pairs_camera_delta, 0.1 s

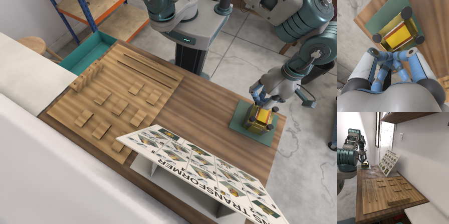R 345 -45 595, -1 41 91, -94 -32 14, 3, tips 0 -11 154, 12 0 154, 0 12 154, -11 0 155. Base. Camera 617, 1 -42 -91

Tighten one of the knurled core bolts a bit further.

position x=+0 y=+0 z=+1 rotation rx=-0.1 ry=+0.1 rz=+0.2 grip=-3 thumb thumb_x=+0 thumb_y=+11 thumb_z=-7 index index_x=-19 index_y=+0 index_z=-13 middle middle_x=+0 middle_y=-20 middle_z=-14 ring ring_x=+21 ring_y=+0 ring_z=-14 | base forward=+0 left=+0 turn_left=+0.0
